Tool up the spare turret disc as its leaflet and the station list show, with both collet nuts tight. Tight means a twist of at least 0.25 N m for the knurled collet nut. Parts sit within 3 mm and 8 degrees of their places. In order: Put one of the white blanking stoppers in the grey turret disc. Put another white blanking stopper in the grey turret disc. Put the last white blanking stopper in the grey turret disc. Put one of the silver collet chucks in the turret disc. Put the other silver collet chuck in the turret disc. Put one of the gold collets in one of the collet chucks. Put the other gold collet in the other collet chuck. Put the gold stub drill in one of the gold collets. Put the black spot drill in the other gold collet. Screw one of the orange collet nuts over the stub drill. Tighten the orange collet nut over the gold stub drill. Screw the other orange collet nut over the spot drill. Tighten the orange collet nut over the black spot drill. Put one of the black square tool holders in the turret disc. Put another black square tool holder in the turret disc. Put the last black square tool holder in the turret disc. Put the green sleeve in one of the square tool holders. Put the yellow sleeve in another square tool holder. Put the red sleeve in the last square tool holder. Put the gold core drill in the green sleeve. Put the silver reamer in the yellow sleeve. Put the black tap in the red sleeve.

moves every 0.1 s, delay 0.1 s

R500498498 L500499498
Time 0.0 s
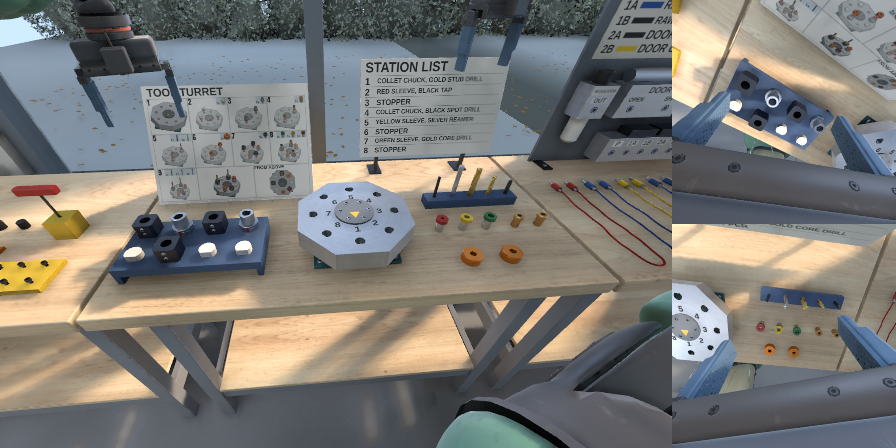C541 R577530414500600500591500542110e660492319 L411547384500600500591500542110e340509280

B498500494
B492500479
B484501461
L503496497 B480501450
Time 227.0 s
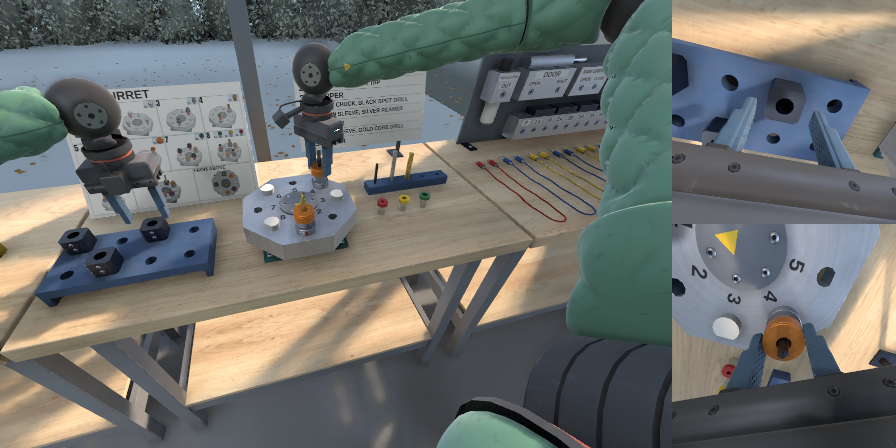C541 R492583399500600500434500575040e612499369 L405589361501600500596499527058e324538263

R500498498500538499500
R500498498500523499511
R500498499500509500500
R500498499500500500500
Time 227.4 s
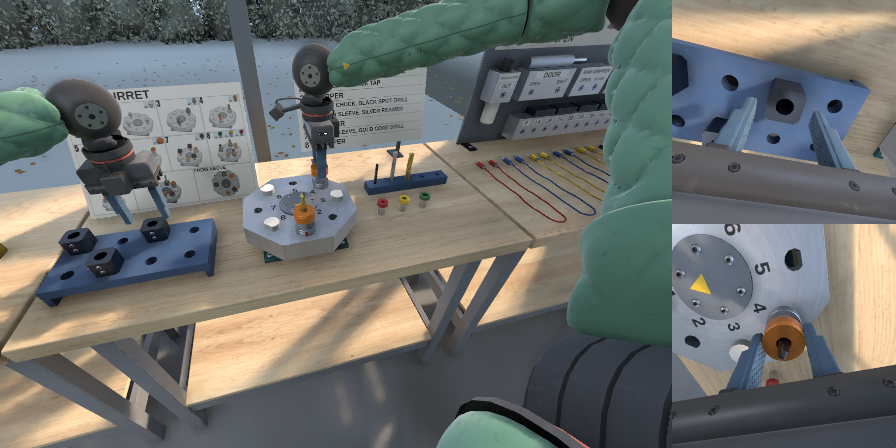C541 R492583399501600500476500597040e610495368 L405590361501600500596499527058e324538263

R500498499500479500500e495505505
R500499498500458500500
R500499499500446500500
R500499499500445500500e498515508
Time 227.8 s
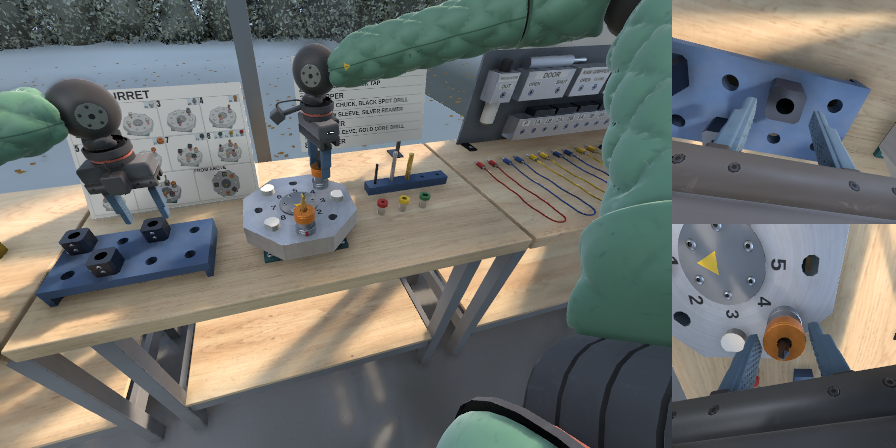C541 R492583399500600500442500581051e611497369 L405590361501600500596499527058e324538263

R500499499500445500500
R500498499500445500500
R500498499500445500500e497514507
R500498499500445500500
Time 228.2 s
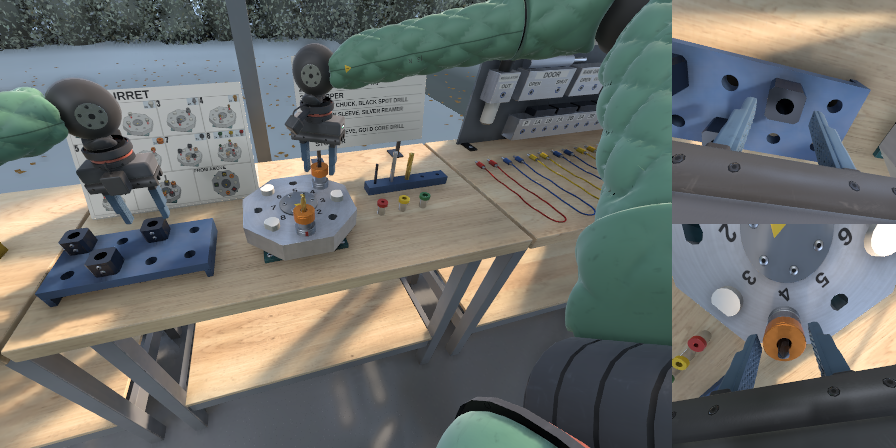C541 R492583399500600500401500516051e613503371 L405590361501600500596499527058e324538263

R500499498500445500500e496510506
R500499498500445500500
R500498499500444500500
R500499499500446500500e496513507
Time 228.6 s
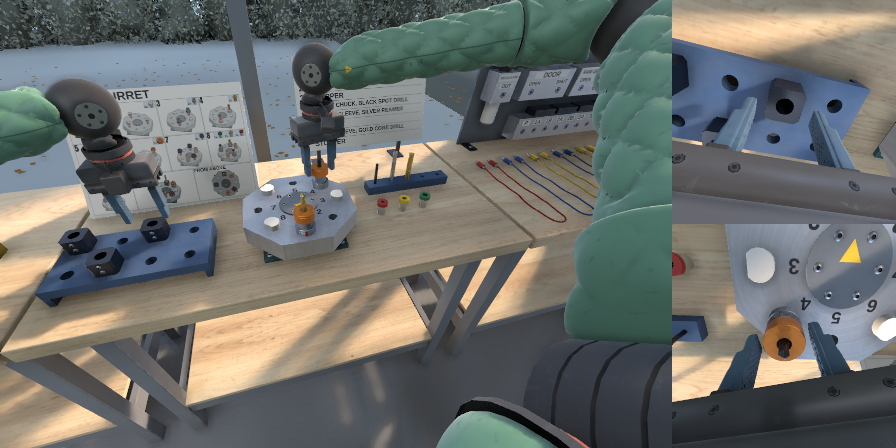C541 R492583399500600500418501442051e614507372 L405589361501600500596499527058e324538263

R500499499500444500500
R500499499500445500500e495511506
R500499499500445500500
R500498499500444500500e496509505
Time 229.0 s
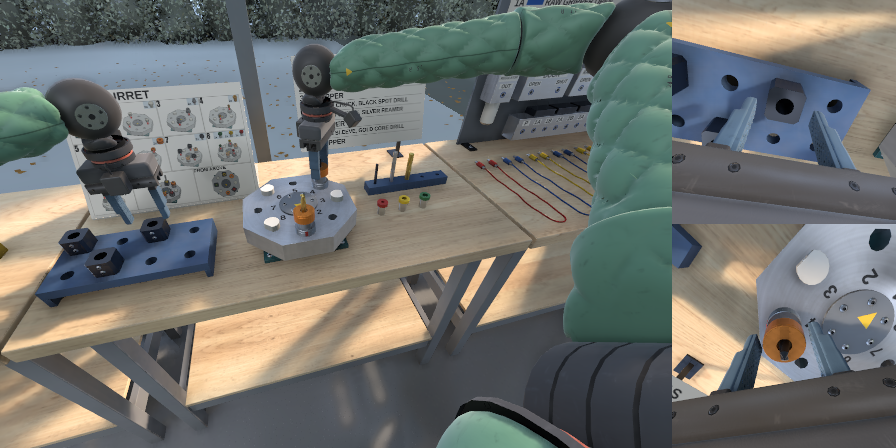C541 R492584399501600500483500401051e615511373 L405590360501600500596499527058e324538263

R500498498500444500500
R500498498500444500500e495509505
R500499499499445500500
R500499499499445500500e495509505
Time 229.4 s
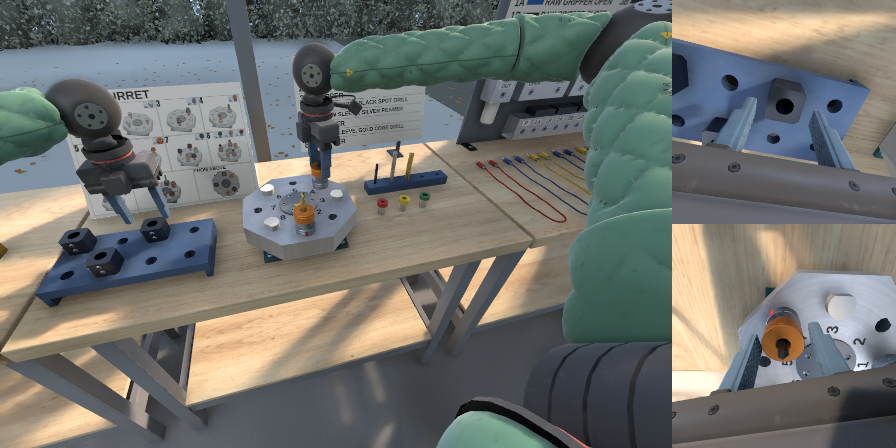C541 R492583399500600500558500419051e615515374 L405590361501600500596499527058e324538263

R500499499500444500500
R500498499500445500500
R500499499500446500500e495509505
R499498499500444500500
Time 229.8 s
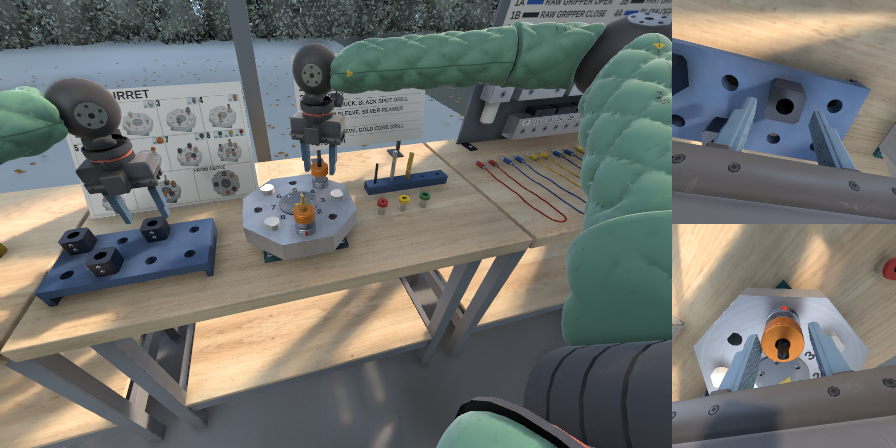C541 R492583399501600500599499483051e616518375 L405589361501600500596499527058e324538263

R500498499500444500500e494508505
R500499499500447500500
R500499499500461500500e495505504
R500499498500477500460
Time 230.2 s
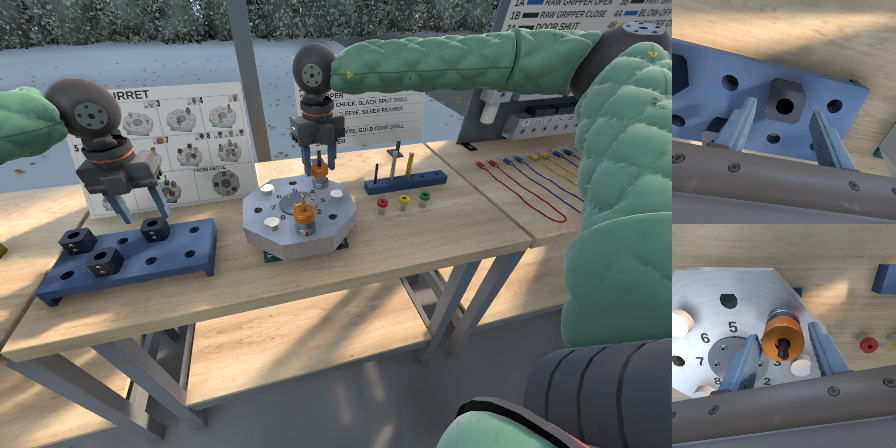C541 R492584399500600500583500555051e616521375 L405590361501600500596499527058e324538263

R499498498500490500460
R500498498500497500460
R500498499500500500460
R500498499500500500500
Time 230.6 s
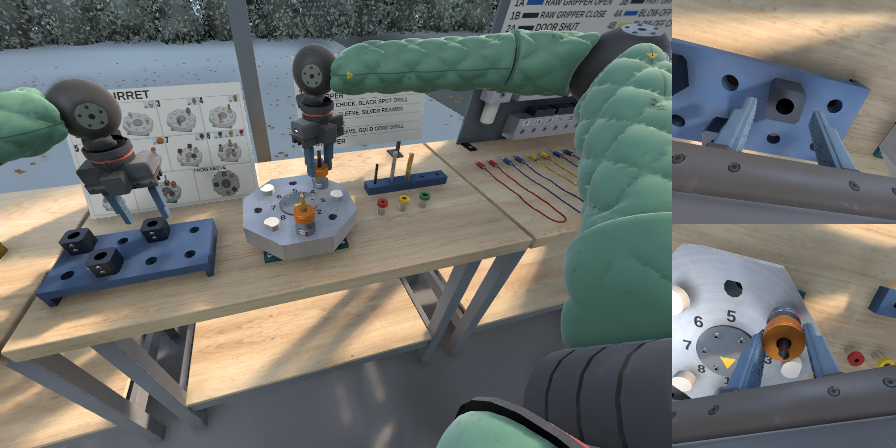C541 R492584399500600500575500566041e616522375 L405590361501600500596499527058e324538263

hold
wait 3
R500498499500522500500
R500498499500544500500e493496502
R500498499501556500500
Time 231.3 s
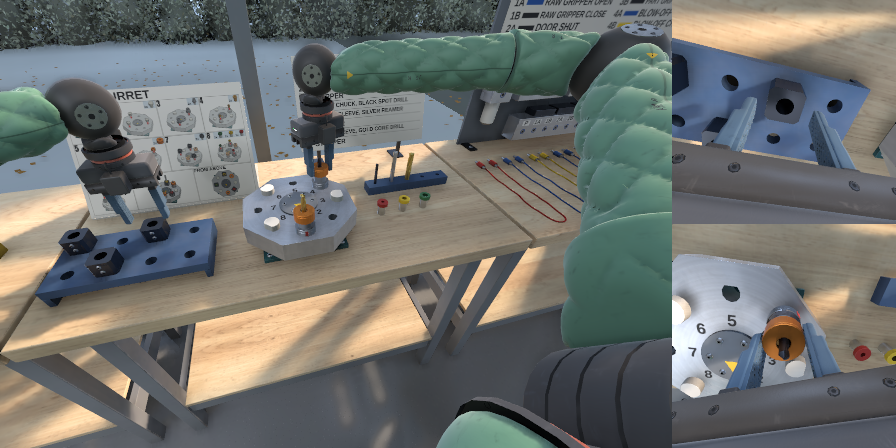C541 R492584399500600500586500550041e616522375 L405590360501600500596499527058e324538263

R500498499501555500500e494493501
R500498499500554500500
R501498499500555500500e494493501
R501498499500555500500
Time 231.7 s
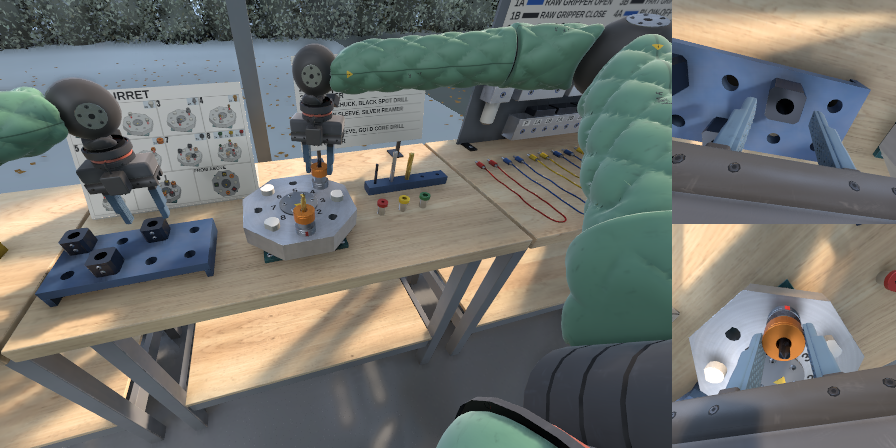C541 R492584399500600500597500475041e616519375 L405590361501600500596499527058e324538263

R501498499500555499500e493492501
R501498499500555499500
R501498499501556499500e493492501
R501498499501557500500
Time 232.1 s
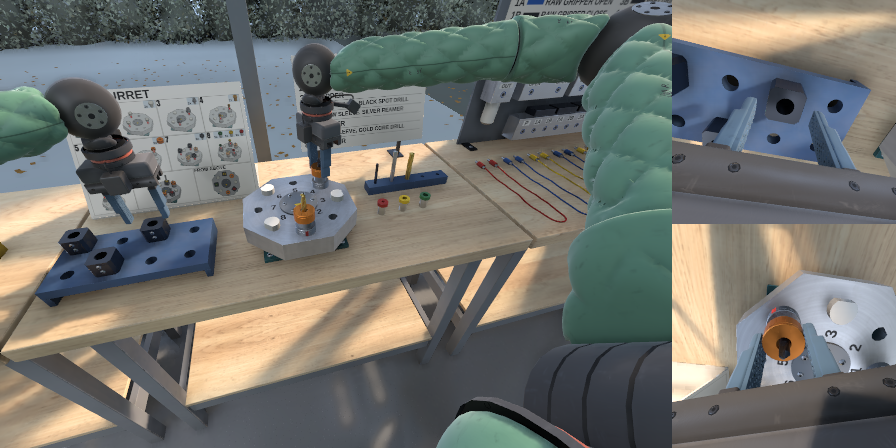C541 R492583399500600500551500414041e615515374 L405589360501600500596499527058e324538263

R501498499500556500500e493492501
R501498499500556500500
R501498499500555499500e492491501
R501498499500555499500
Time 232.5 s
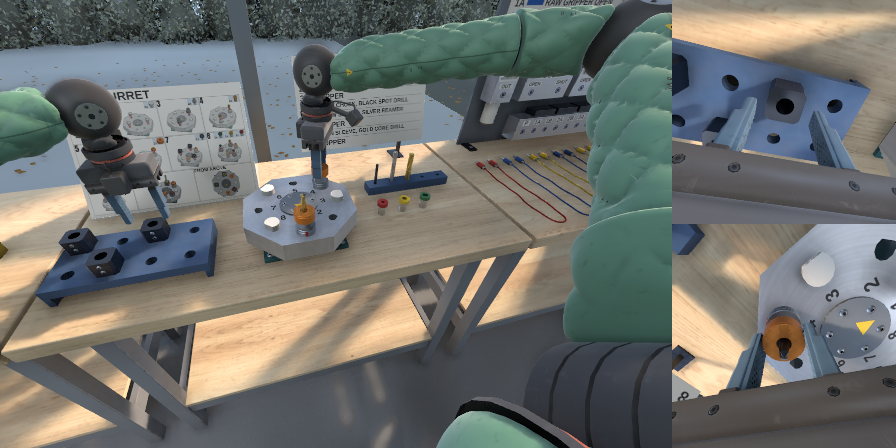C541 R492584399500600500474500403040e615512373 L405590360501600500596499527058e324538263

R501498499500555499500e491490501
R501498499501556499500
R501498498501556499500e491489500
R501498498500556499500
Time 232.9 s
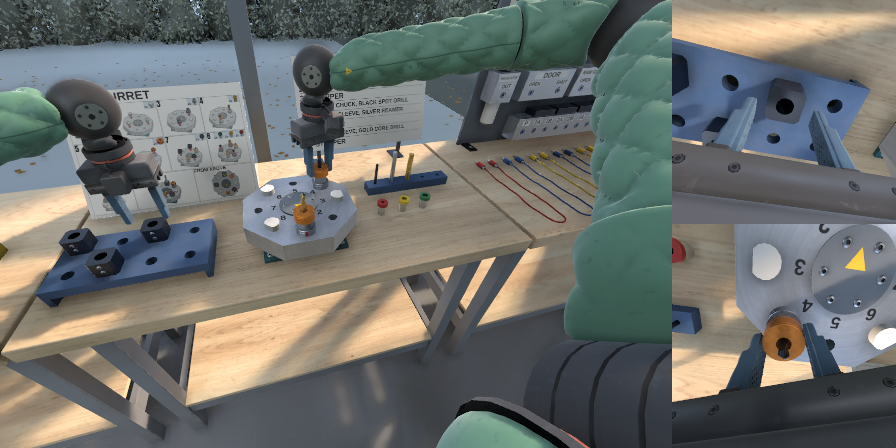C541 R492584399500600500414500450040e614508372 L405590360501600500596499527058e324538263

R501498498500556499500e490489500
R501498498500556499500
R501498498500556499500e490488500
R501498498500555499500
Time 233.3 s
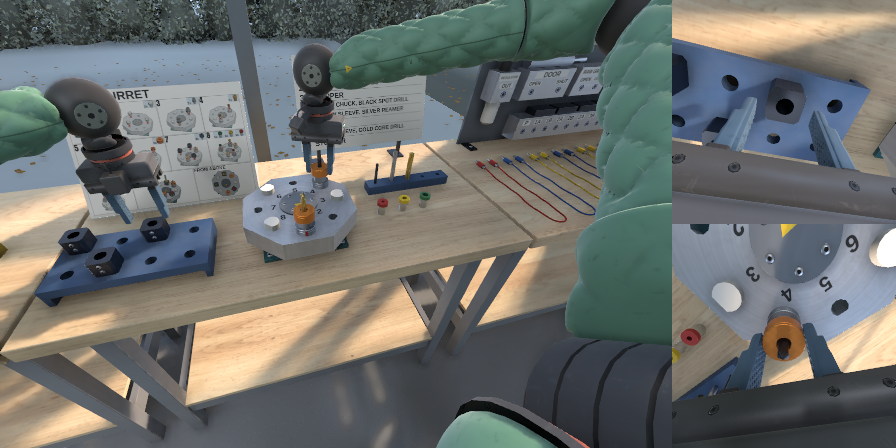C541 R492584399500600500403500526040e613503371 L405589360501600500596499527058e324538263

R500498498500555499500e489487500
R500498498500555499500
R500498498500552499500e488487500
R500498498500538499500
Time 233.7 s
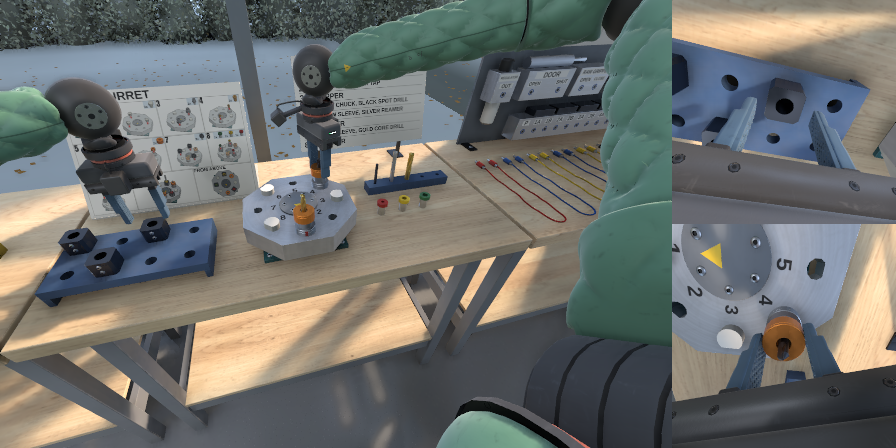C541 R492584399500600500449500586040e612498369 L405590360501600500596499527058e324538263

R500498499500522499511
R500498499500510500500
R500498499500501500500
R501498498500479500500
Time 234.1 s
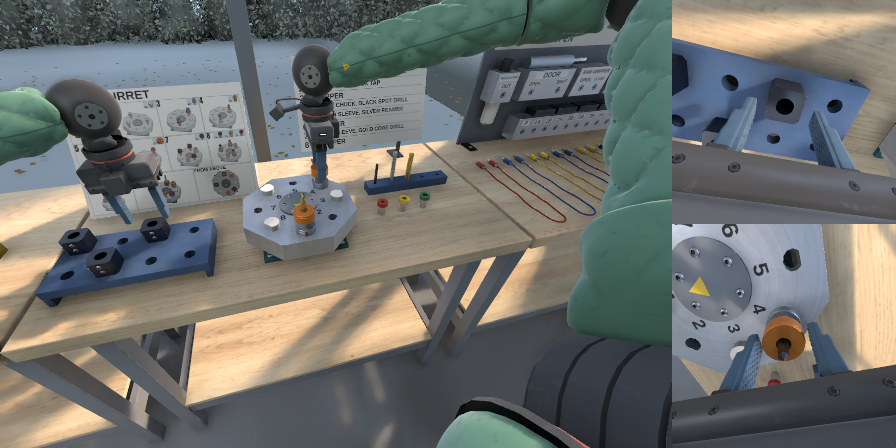C541 R492584399500600500477500597051e610495368 L405590361501600500596499527058e324538263

R500499499500458500500e497512507
R500499499500447500500
R500499499500444500500
R500499499500444500500e498515508
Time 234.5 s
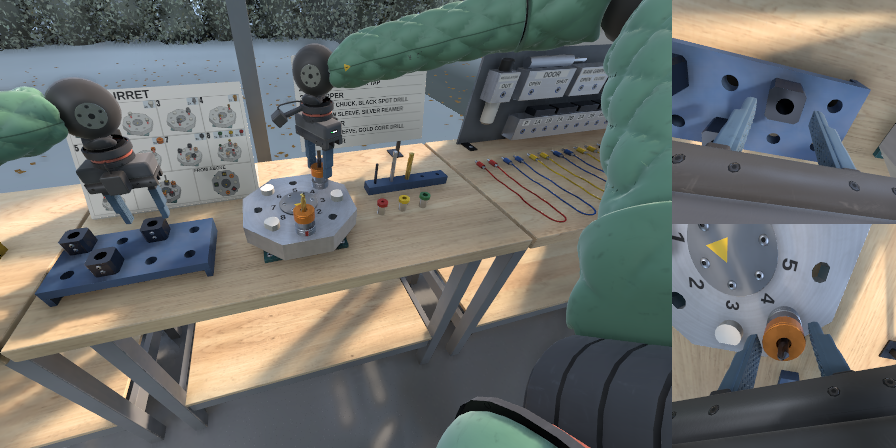C541 R492584399500600500427500569051e612499369 L405589361501600500596499527058e324538263

R500499499500445500500
R500498498500444500500e497512507
R500498498500444500500
R500498499500444500500e497511506
